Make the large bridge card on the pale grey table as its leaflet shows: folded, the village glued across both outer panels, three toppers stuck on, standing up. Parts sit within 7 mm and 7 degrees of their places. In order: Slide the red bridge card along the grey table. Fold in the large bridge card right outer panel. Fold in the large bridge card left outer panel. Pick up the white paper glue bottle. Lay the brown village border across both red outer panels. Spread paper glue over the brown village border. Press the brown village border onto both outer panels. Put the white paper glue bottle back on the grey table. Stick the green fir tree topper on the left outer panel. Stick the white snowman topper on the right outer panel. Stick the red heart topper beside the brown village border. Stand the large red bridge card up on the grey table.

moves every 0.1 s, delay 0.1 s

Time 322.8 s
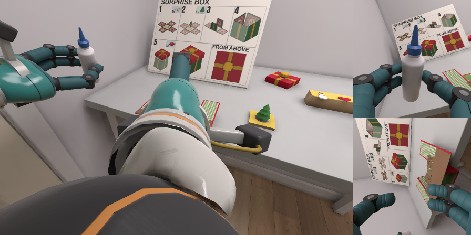C537 R502532303510533594497594467043t500468631i512528630m488528630e562544233 L453525329541509591584534458025t500522645i512480647m488479646e403540209 E500538

Rt500502500i500500499m500499500
R501500501502500500500t500505498i500499500m500499500
R502500501505501500500t500506497i500498499m500498499
R506500501508502499500t500500499i500501501m500501501
R509499502510502499500m500502500
R516498503508503499500t500497501
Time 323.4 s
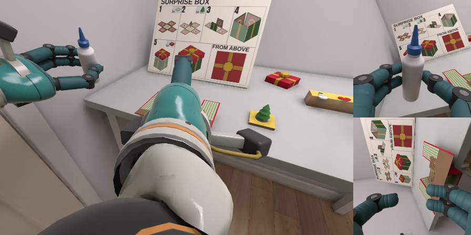C537 R503532304511527596497596474037t500473628i512527630m488527630e564544232 L453525329541509591584534458025t500522645i512480647m488479646e403540209 E500538

R524497503504503500500m500501500
R532496503501503500500i500501500e525497499
R537497503500503500500
R542497503500503500500
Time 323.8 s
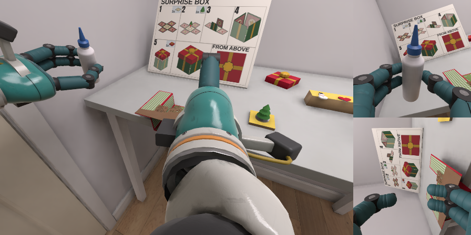C537 R513531305515519597497598481042t500470629i512528631m488529630e573543232 L453525329542509591584534458025t500522645i512480647m488479646e403540209 E500538

R545497503500504500500
R543497504499504500500
R542497505498503500500
R541496506496503501500
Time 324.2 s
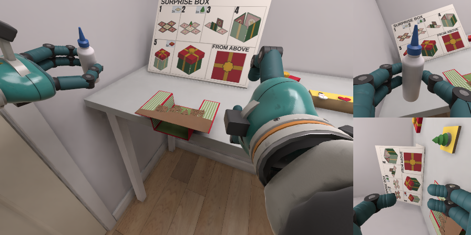C537 R534529307520521596495598480042t500470629i512529631m488529630e591539227 L453525329542509591584534458025t500522645i512480647m488479646e403540209 E500538

R541496508494504502500
R541495509492504502500
R542494511492504502500
R541494511492504502500
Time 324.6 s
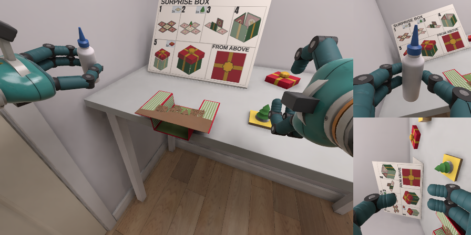C537 R552527310525530592492595471042t500470629i512529631m488529630e603533226 L453525329542509591584534458025t500522645i512480647m488479646e403540209 E500538

R539495511492504502500
R536496511491504503500
R533497512491503503500
R529497511490503503500
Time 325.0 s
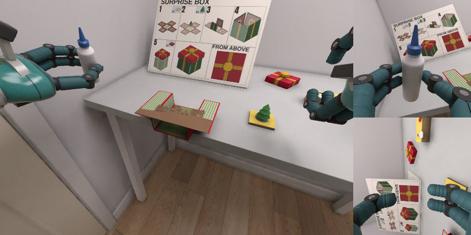C537 R569526315528543586486590460042t500470629i512529631m488529630e612526227 L453525329541509591584534458025t500522645i512480647m488479646e403540209 E500538

R525498509488502504500
R522498509487501505500
R522498509485501505500
R521499508484501505500
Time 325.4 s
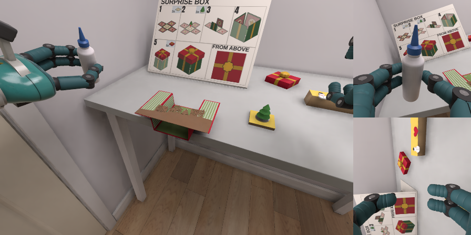C537 R579525319527559576480581444042t500470629i512529631m488529630e617520232 L453525329541509591584534458025t500522645i512480647m488479646e403540209 E500538

R520499508484501506500
R519500508485501506500
R519500508485500506500
R518500507484500506500
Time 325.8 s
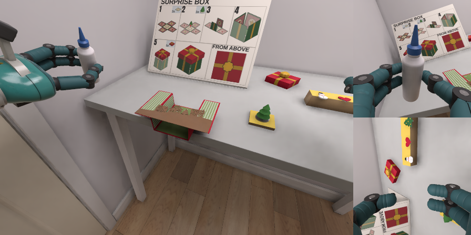C537 R588526322522577560473564428042t500470629i512529631m488529630e619514238 L453525329541509591584534458025t500522645i512480647m488479646e403540209 E500538

R517500508484501506500
R516500508484501506500e502482518
R514501507485500506500e505477517
R513502506485500506500e506474516
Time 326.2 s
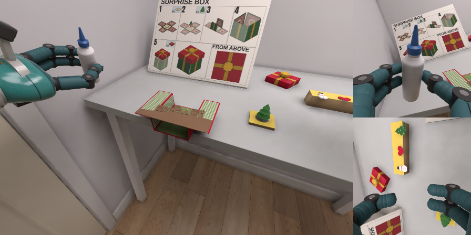C537 R595526325514591540467542415042t500470629i512529631m488529630e620506245 L453525329541509591584534458025t500522645i512480647m488479646e403540209 E500538

R512503506484501506500e504475517
R511502506485501505500e501476518
R509503506485500505500e498477518 L500500500
R506502504487500505500e497479516
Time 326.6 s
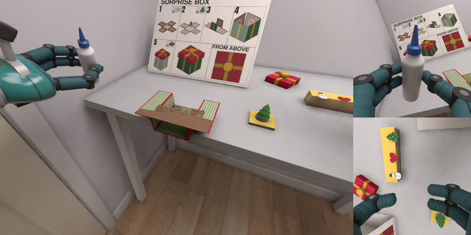C537 R600528327507598517464518408042t500470629i512529631m488529630e620495253 L453525329541509591584534458025t500522645i512480647m488479646e403540209 E500538

R503502503489501505500e497482514
R502504502491501504500
R501502502494500502500e497491509
R500501501497500501500
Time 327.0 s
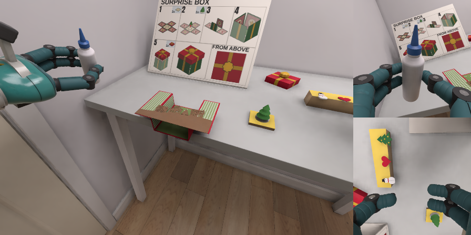C537 R601529328500600502463502407042t500470629i512529631m488529630e619491257 L453525329541509591584534458025t500522645i512480647m488479646e403540209 E500538

hold
hold
R500500500
hold
Re505490499
